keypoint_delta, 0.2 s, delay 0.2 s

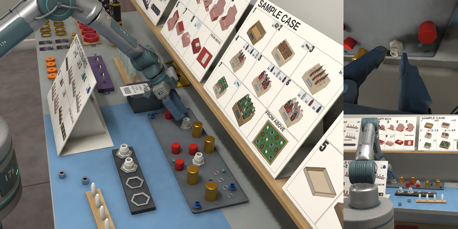R 56 819 1292, 57 81 -11, 17 1 99, 38. Base. Camera 881, 1 54 84, 100 -2 0

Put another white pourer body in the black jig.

R522530494501499501501499501 B500500500
